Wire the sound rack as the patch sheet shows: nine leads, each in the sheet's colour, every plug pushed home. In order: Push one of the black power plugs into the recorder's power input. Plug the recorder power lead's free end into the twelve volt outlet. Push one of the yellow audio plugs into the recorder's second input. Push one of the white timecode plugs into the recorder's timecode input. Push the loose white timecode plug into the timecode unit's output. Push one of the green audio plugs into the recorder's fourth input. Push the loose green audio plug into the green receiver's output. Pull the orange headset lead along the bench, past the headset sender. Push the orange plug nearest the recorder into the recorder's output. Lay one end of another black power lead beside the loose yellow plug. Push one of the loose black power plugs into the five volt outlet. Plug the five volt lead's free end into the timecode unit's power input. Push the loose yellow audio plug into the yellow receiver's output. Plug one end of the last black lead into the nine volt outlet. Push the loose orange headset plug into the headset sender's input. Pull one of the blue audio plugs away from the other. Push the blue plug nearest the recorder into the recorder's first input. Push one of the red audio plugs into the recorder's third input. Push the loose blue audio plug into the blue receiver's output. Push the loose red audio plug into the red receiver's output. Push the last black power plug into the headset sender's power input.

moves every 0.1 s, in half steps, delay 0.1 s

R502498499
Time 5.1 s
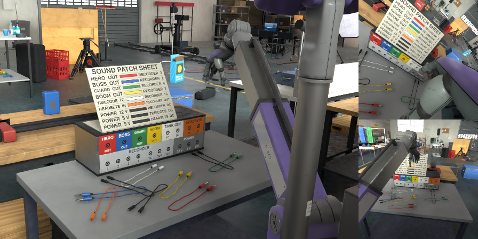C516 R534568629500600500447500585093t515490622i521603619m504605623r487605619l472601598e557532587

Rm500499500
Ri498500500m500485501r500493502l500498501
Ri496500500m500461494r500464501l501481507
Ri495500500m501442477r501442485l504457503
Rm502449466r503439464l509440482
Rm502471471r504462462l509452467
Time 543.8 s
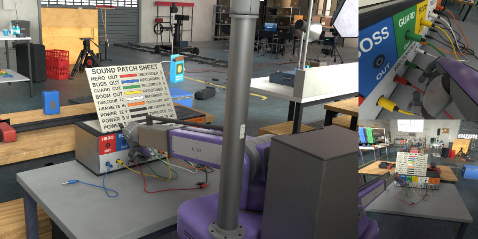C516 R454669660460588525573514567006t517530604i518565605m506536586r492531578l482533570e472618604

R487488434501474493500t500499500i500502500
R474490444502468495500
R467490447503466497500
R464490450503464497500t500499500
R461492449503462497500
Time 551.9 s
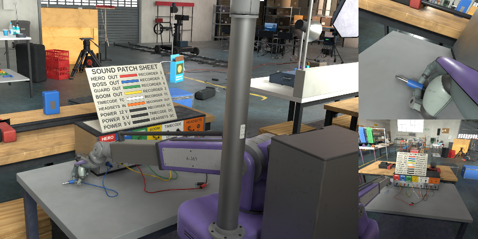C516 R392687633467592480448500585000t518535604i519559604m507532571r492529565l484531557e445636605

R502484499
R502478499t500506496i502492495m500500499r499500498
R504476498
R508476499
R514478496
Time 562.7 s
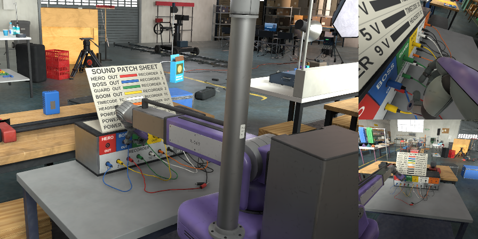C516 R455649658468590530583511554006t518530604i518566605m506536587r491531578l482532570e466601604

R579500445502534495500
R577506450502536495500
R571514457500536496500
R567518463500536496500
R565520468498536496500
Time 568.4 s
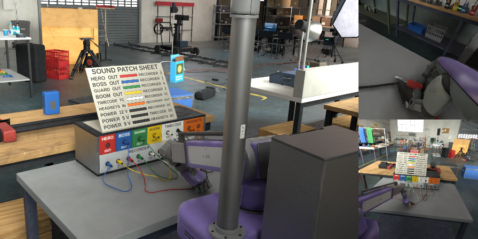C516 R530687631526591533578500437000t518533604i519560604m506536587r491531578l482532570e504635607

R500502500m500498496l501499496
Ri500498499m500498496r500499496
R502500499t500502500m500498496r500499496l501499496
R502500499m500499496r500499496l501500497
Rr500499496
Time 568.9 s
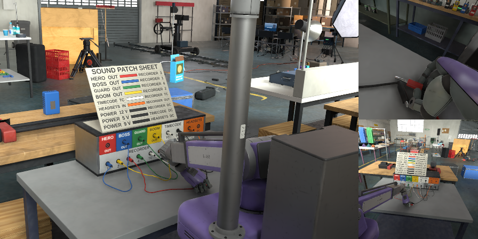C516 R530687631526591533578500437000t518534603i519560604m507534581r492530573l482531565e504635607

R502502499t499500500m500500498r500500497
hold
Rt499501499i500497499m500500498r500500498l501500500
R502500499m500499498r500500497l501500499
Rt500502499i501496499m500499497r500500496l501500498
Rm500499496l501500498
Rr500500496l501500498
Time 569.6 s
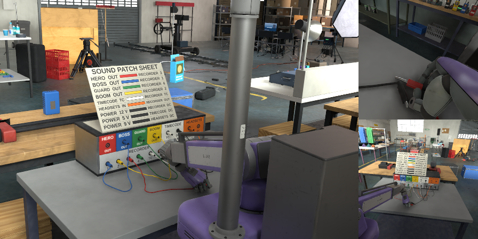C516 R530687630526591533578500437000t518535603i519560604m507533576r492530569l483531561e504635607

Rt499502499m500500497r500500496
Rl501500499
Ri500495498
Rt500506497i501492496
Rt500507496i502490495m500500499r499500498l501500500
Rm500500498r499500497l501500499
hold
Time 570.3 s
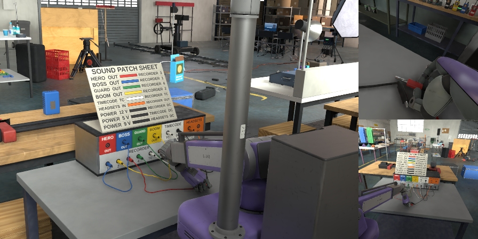C516 R530687630526591533578500437000t518535604i519559604m507533573r492529566l483531559e504635607

R503502501m500500498l500500499
hold
hold
R502494499
R500488500
R500480500t500506496i500492495l501500500
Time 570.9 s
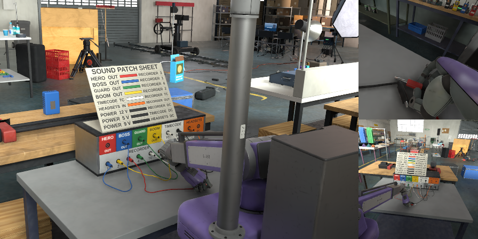C516 R530687630526591533578500437000t518535604i520559604m507533570r492529564l482531557e504635607

R499478498t500503497i500495497r500499499
R497476497t500502498i500496498r500500499
R494478496l501500501
R491480495m500500501
R490484496i501495497
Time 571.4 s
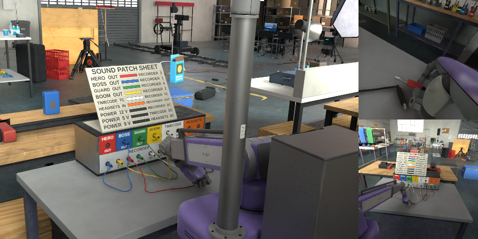C516 R529681630526591533578500437000t518535604i519560605m507533570r492529564l482531557e503630606

R487486495500496500500
R487488495500490500500
R482484493501482502500
R474480489501476502500
R464476483501472502500
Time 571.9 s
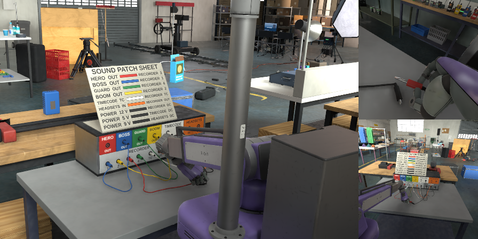C516 R525678629523591536583501444000t518535604i519560604m507533571r492529564l482531557e500627601

R454472478501468502500
R447466477501464502500
R441464479501464502500
R436466484502464504500
R431470486502464504500
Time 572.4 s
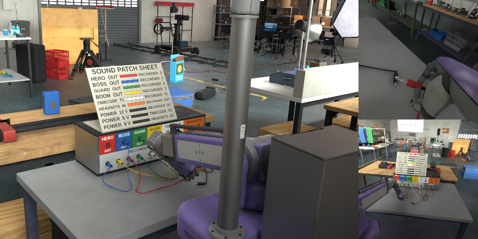C516 R511670624511591541596502471000t518535604i519560604m507533571r492529564l482531557e492620587

R431472490502464504500
R431474492499464503500t500503498i501494497m500500499
R430474495499466503500t500504498i501493496
R425476497502466504500t500505497i501492495l501500500
R424478500502464504500t500506496i502491494
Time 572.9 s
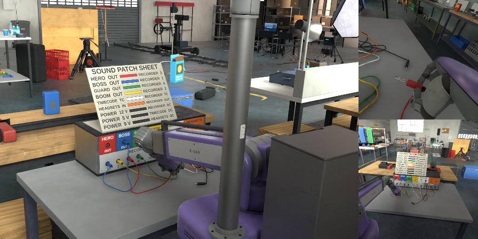C516 R492663622496591542600504501000t518535604i519560604m507533570r492529564l482531557e483614578

R426478501502464504500t500507496i502490495r500500499
R426478501500464504500
R427480503500464504500i501491495
R431482507502464504500
R434482513502464504500
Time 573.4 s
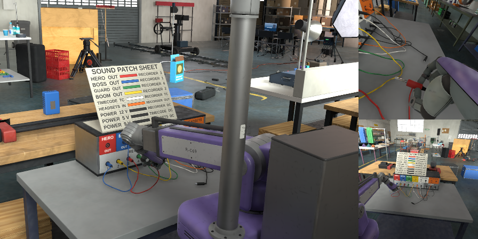C516 R472659622481590538595506531000t518535604i519559604m507533570r492529564l483531557e475610574

R436482519502470504500
R437484525500476504500
R435488532500482504500
R436492538499484503500
R439494546499486503500
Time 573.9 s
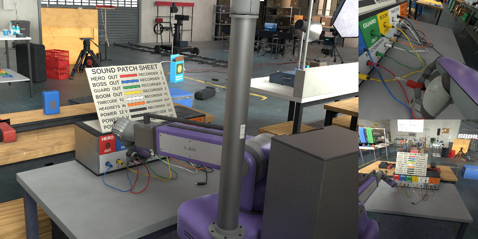C516 R455655628471590533585508552000t518535604i519559604m507533570r492529564l483531557e466607579

R443494550501486502500
R449494548502486504500
R456496545501488502500
R466498538499490503500
R474498531t500506496i501492496
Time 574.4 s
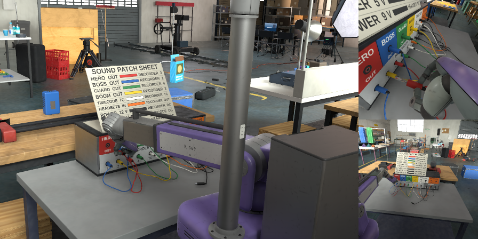C516 R441654640467590529579509561000t518535604i519559604m507533570r492529564l483531557e456606589

R477496527501496502500t500505496i501493496
R478496525t500502498i501496498
R483498522
R488498518l501500501
R494498511m500500501
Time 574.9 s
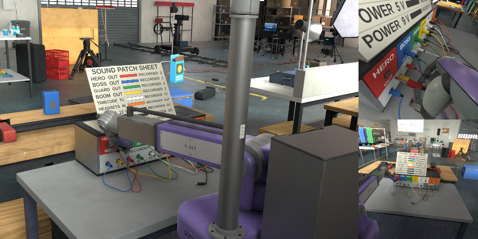C516 R435654646466590528577510563000t518535604i519560604m507533570r492529564l483531557e451606595

hold
hold
R504498498
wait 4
R504496498
hold
hold
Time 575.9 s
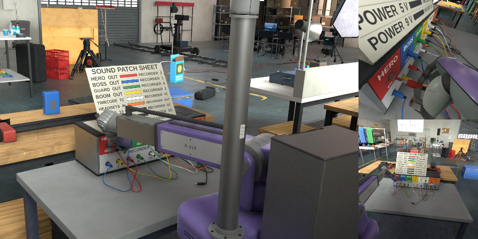C516 R434654647466590528577510563000t518535604i519560604m507533571r492529564l483531557e451606596

hold
R501498502501502502500
R499496503503504503500
R496496502504504505500
R496496500504504505500
R496498502503502503500
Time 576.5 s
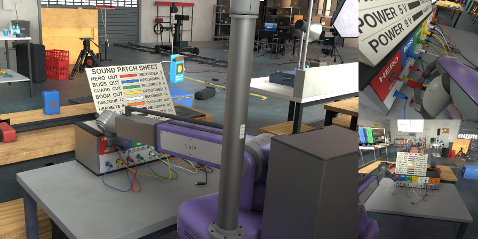C516 R433654647464588531579510561000t518535604i519560604m507533571r492529564l483531557e450607595

R497498503
R497498503
R497496503
R500496504
R500498504
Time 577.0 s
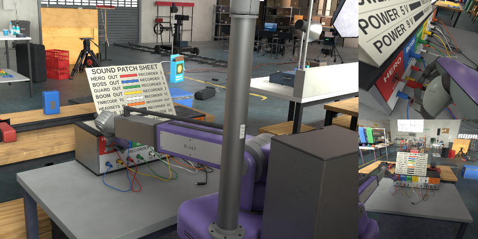C516 R432654648464588532579510561000t518535604i519560604m507533571r492529564l483531557e449607596

R500498504
R498498505
R496496506
R496498506
R496498506
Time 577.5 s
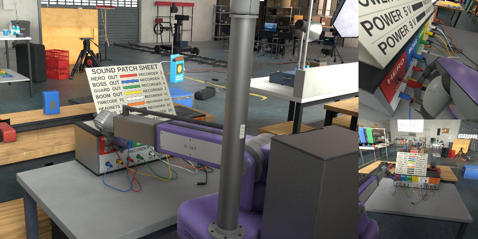C516 R431654650464588532579510561000t518535604i519560604m507533571r492529564l483531557e448607597

R497498508
R495496509
R494498511i501494496
R503498497t500503498i501493496m500500499
R508498492
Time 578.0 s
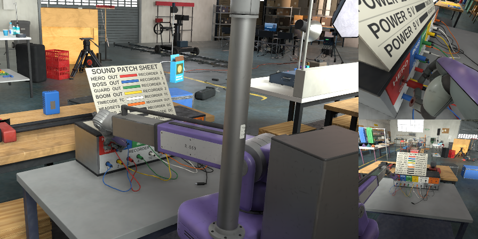C516 R430654651464588532579510561000t518535604i519560604m507533571r492529564l483531557e447607599

hold
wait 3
R502498499t500508495i502490494m500500501
R502498504t501514491i503485490l501500501
R499498507t501516490i504483488
R497498508t501512492i503487491m500500499l501500500
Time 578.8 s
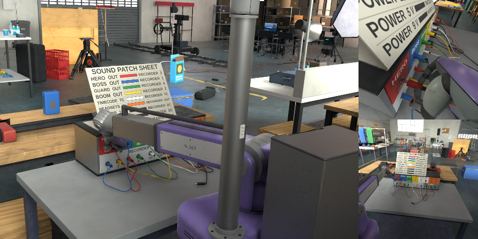C516 R430654651464588532579510561000t517536604i519559603m507533571r492529564l483531557e447607599

R495498509t502513492i502487492
R495498509t502515490i503486491
R495498509t503517489i504484490
R493498509
R493498509
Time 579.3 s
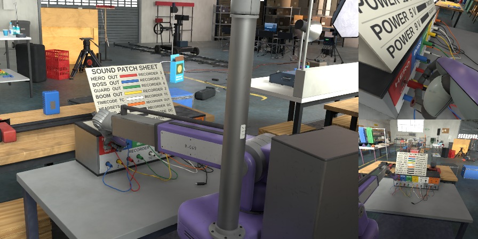C516 R429654652464588532579510561000t516536604i519559603m507533570r492529564l483530557e446607600

R492498512
R490500513
R489500511
R491500510
R491500510
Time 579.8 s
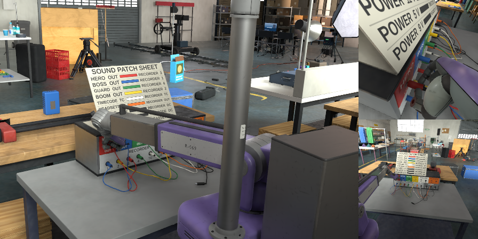C516 R427654654464588532579510561000t516536604i519559603m507533570r492529564l483530557e444607602

R493500509
hold
R495500509
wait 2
R497500503t505517488
R500500500t504513491i503488493
R500500500t501505497i501496498
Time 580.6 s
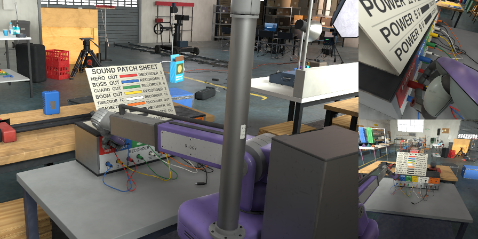C516 R427654654464587532579510561000t516536604i519559603m507533570r492529564l483530557e444607602

R501498502500500500500t499500500i500501500r500500499l500500499
Rt499499500r500500499l500500499
R501500502r500500501l500500501
Rt500498500i499500500r500500501l500500501
Rt500497500i500502500
Rt500494500i499505501m500500504r500500503l501500504
Rt501495500i499506502m500501505r499501506l500500505
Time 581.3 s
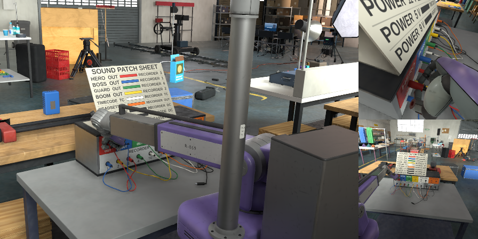C516 R427654655464588532579510561001t516532604i518563604m507533571r493529565l482530557e444607602

Rt501498500i499503501m500502511l500501509
Rt502500500m500501506l500501506
Rm500501504r500501503
Rm500501503r500501503l500501502
Rr500501503l500501502
Rm499501503r499501503l500501502
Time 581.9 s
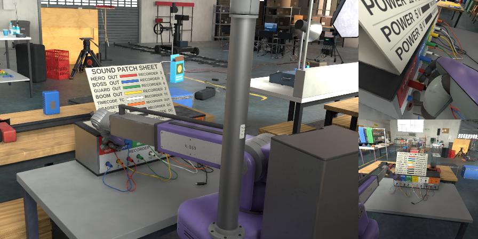C516 R427654655464588532579510561006t518529604i518566605m507535582r492531575l482532566e444607602

Rm499501503r499501503l500501502
R505494496m500501503r500500502l500501502
R511488489m500501503l500501502
R516482482m500501503r500500501l501500503
R523476477r500500501
R532476478500498500500l500500501
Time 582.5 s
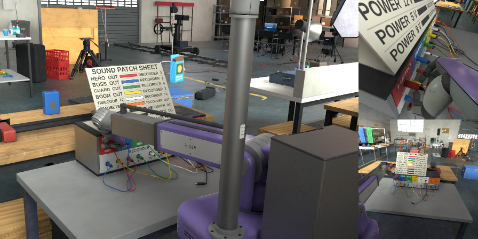C516 R429651652464588532579510561007t518529604i518566605m506536586r491532578l482532570e447605599

R539482484500494500500l500500501
R548488490500488500500
R559494490501480497500
R576496489500474496500
R592496491500468496500
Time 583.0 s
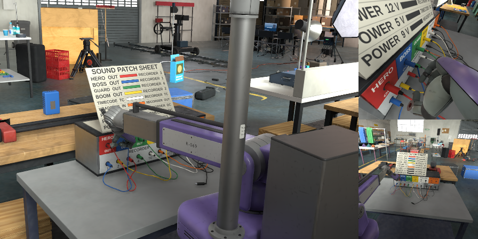C516 R442649648462588528570508571007t518529604i518566605m506536586r491532578l482532570e462603594

R603498493501466497500
R606504494503466497500
R602512496503466497500
R598518500504466498500
R597522504504468498500
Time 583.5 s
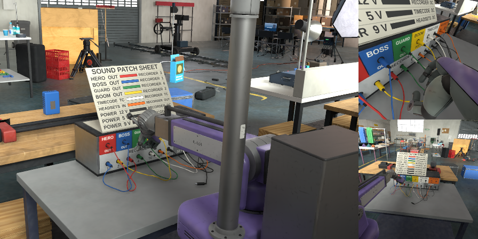C516 R467651647457589517546505589007t518529604i518566605m506536586r491532578l482532570e493605591

R596526507502468499500
R597528509502468499500
R599532508504468498500
R601536507504468498500
R599540508504468498500
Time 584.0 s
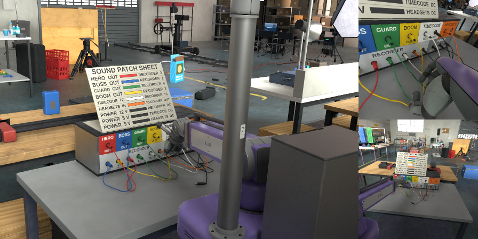C516 R491659648454589506519503598007t518529604i518566605m506536586r491532578l482532570e521612594

R595538508504468498500
R591538505504468498500
R585536501502470499500
R574534495502476499500
R563532484502482499500
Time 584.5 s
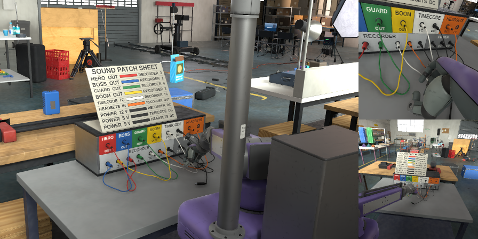C516 R513669649454589497494500600007t518529604i518566605m506536586r491532578l482532570e544620599

R556534474502490499500
R552534469500494500500
R546534470499494498500
R538534473499494498500
R532532478
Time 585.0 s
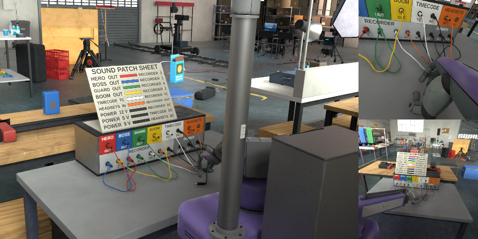C516 R526678642455589495487499599007t518529604i518566605m506536586r491532578l482532570e556627594

R523528482
R515524485
R507516491
R503508497
hold
